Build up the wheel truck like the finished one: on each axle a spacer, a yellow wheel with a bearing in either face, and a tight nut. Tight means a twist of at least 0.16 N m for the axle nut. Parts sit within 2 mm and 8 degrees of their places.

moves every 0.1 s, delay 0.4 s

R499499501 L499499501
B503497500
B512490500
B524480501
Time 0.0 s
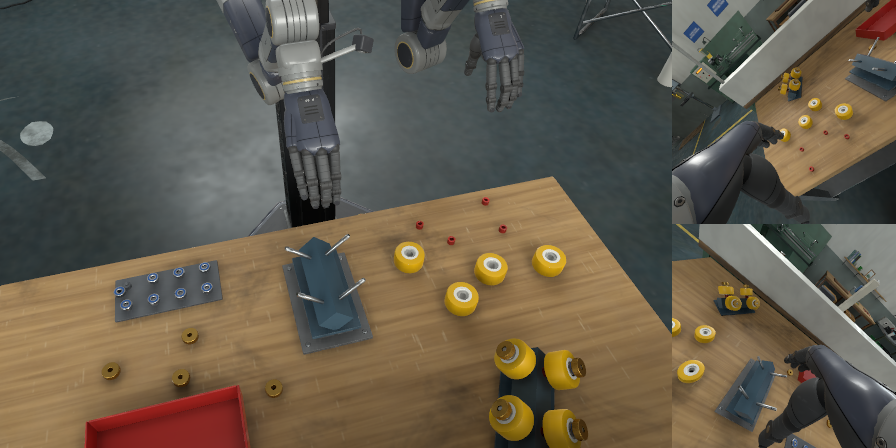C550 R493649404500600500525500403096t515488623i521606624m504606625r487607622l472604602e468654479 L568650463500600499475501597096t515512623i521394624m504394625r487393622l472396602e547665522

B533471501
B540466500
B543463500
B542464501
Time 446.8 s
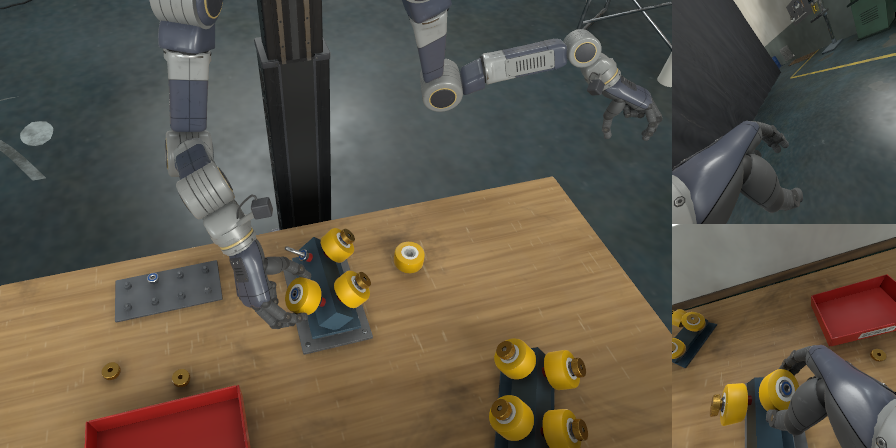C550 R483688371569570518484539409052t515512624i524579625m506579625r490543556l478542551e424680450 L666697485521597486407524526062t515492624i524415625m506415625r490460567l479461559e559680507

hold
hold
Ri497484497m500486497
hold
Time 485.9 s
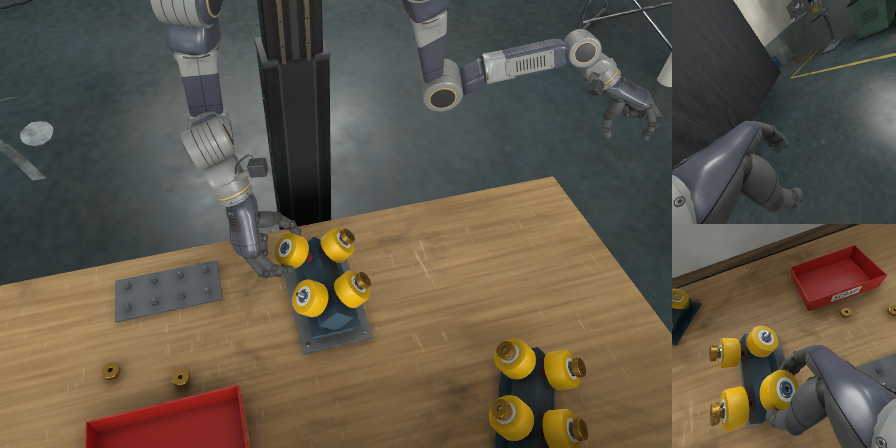C550 R477688395567572518473547416052t516513624i523579625m506580625r490543556l478542551e431684470 L666697485521597486407524526062t515492624i524415625m506415625r490460567l479461559e559680507

hold
hold
hold
Rt502529494
hold
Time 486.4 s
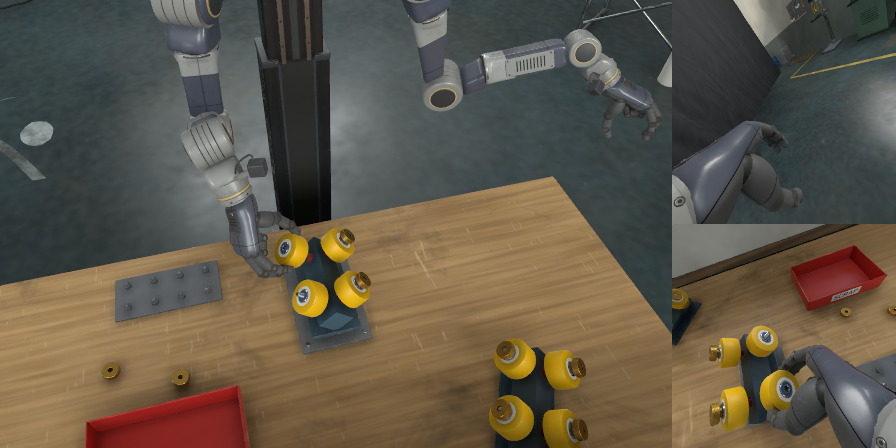C550 R477688395567572518473547416052t514513624i524579625m506580625r490543556l478542551e431684470 L666697485521597486407524526062t515492624i524415625m506415625r490460567l479461559e559680507

hold
R499500500
hold
R500500501
R500501501t503530494
R500501501
R501501501
R501501501
R500501501
R500500501
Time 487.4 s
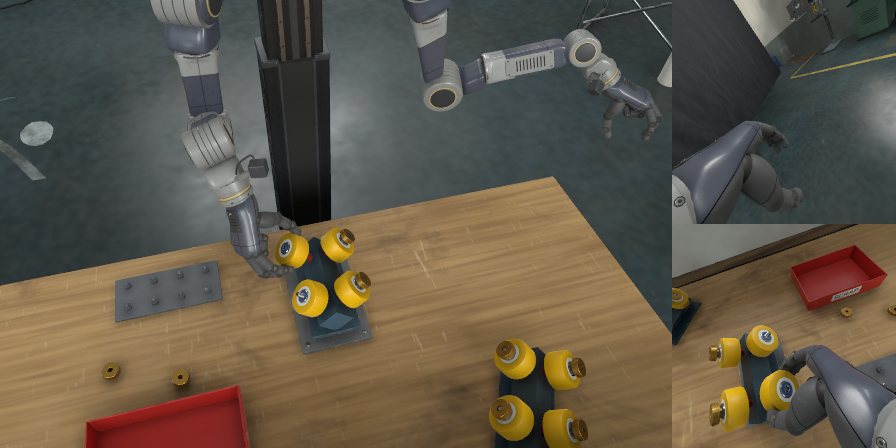C550 R478688395567572518472547416052t515512624i524579625m506580625r490543556l478542551e431684470 L666697485521597486407524526062t515492624i524415625m506415625r490460567l479461559e559680507

hold
hold
hold
hold
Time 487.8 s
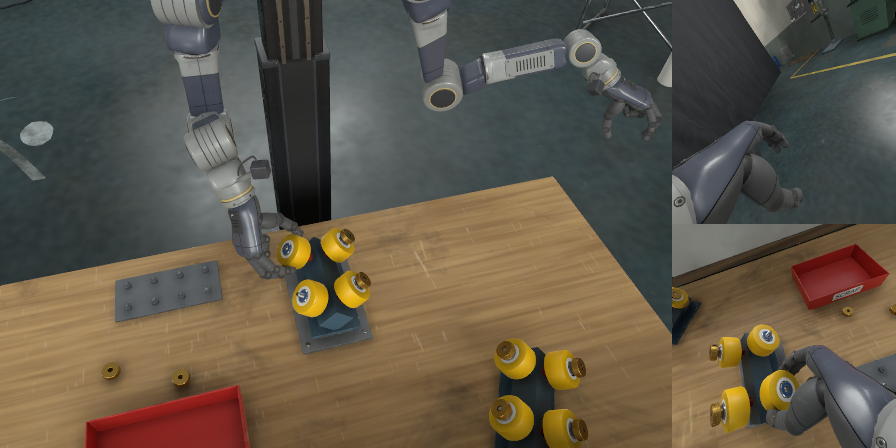C550 R478689395567572518472547416052t515512624i524579625m506580625r490543556l478542551e431684471 L666697485521597486407524526062t515492624i524415625m506415625r490460567l479461559e559680507

R499500501
R500501501
hold
R501500501
R501501501
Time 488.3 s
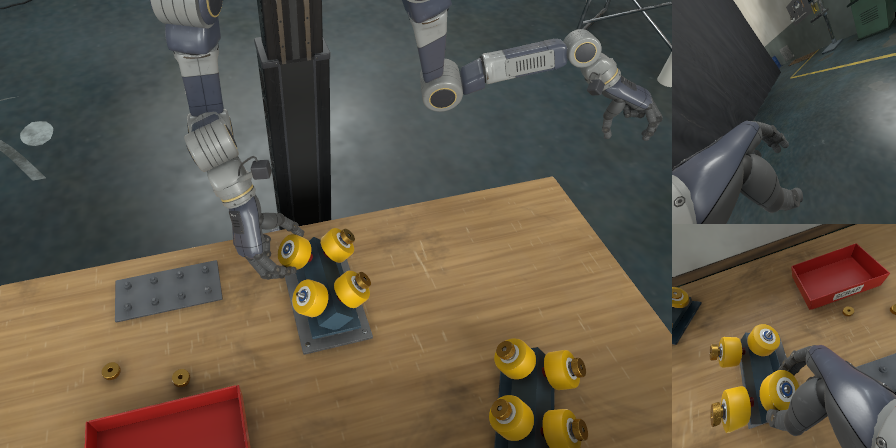C550 R479689395567572518473547416052t515513624i524579625m506580625r490543556l478542551e431684471 L666697485521597486407524526062t515492624i524415625m506415625r490460567l479461559e559680507

R500502501t504530494
R500501502
R501501502
hold
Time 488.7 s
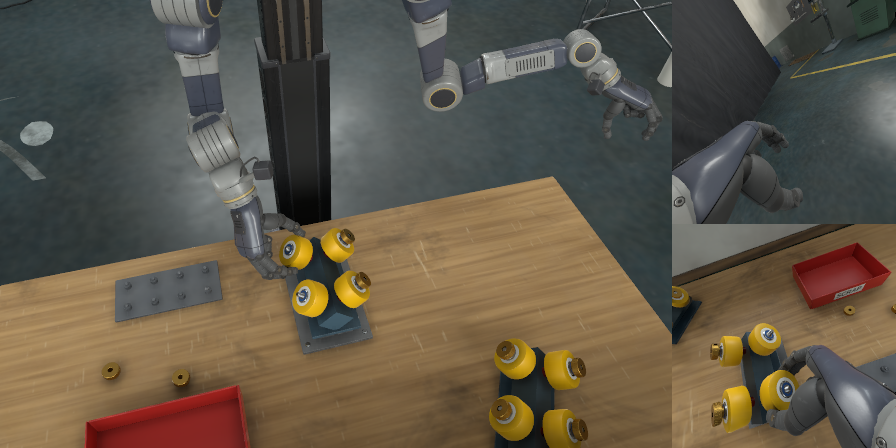C550 R479690395567572518473547416052t515513624i524579625m506580625r490543556l478542551e431684471 L666697485521597486407524526062t515492624i524415625m506415625r490460567l479461559e559680507

R500501501
hold
hold
hold
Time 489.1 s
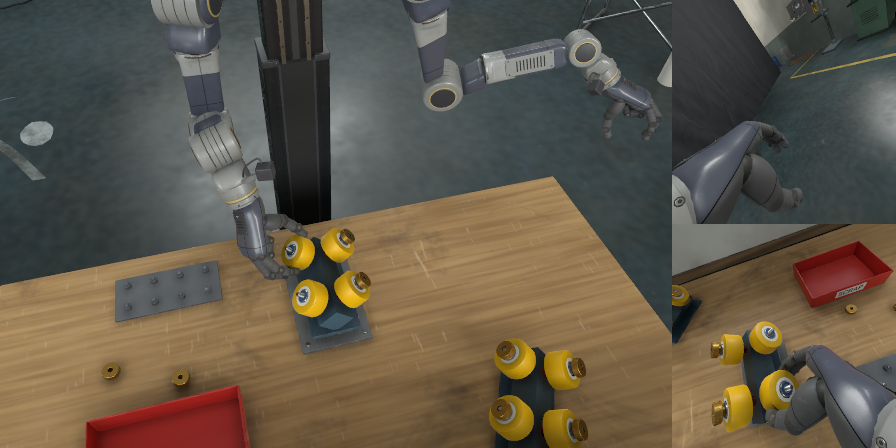C550 R480691396567572518473547416052t516512624i524579625m506580625r490543556l478542551e432684472 L666697485521597486407524526062t515492624i524415625m506415625r490460567l479461559e559680507

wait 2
R499500501t501515498i499492499m500493498
Rt499500500i500499500m500499500
Rt500499500i500502500m500501500
Rt500498500i500503500m500503500
Rt501497500i500504500m500504500
Rt500493500i500508500m500508500r500499502l500499501
Rt499491500i500510500m500511500r500500504l500498505
Rm500507500r500499504l500499504
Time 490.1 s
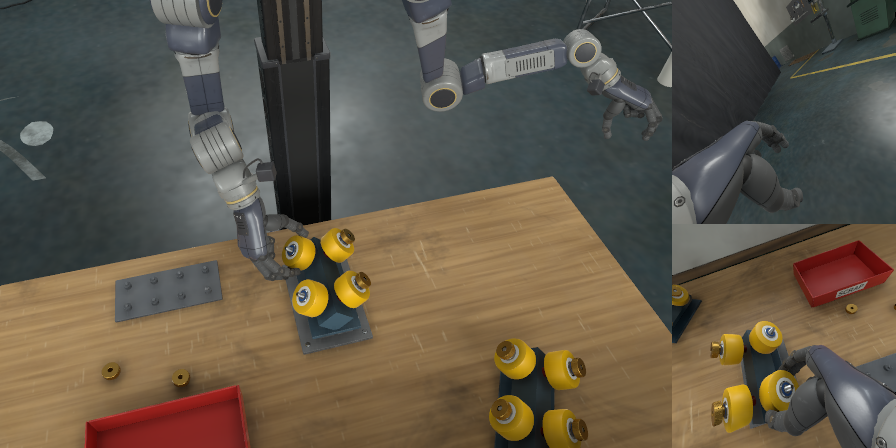C550 R480691396567572518473547416056t516510624i524581625m506581625r490543556l478542551e432684472 L666697485521597486407524526062t515492624i524415625m506415625r490460567l479461559e559680507

Rt499497500r500497504l501498504
Ri500501500r500498504l501499504
Rr500499505l501499504
Rt500501500
